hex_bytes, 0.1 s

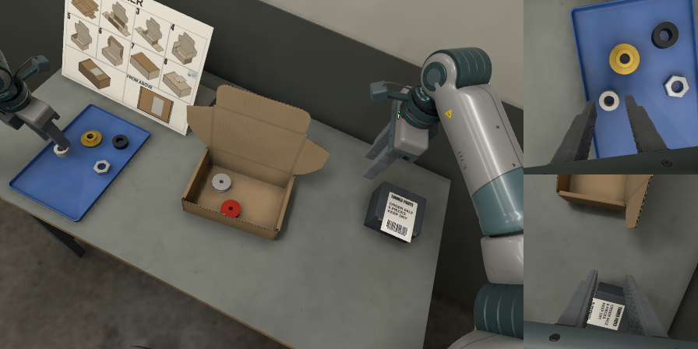R 312 570 370, -5 100 1, 27 0 96, 39. L -404 740 482, 6 99 12, 90 0 -43, 43. Camera 806, 12 86 49, 99 -14 0

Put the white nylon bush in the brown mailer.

800800800800800800B1C800800800800800800AA8
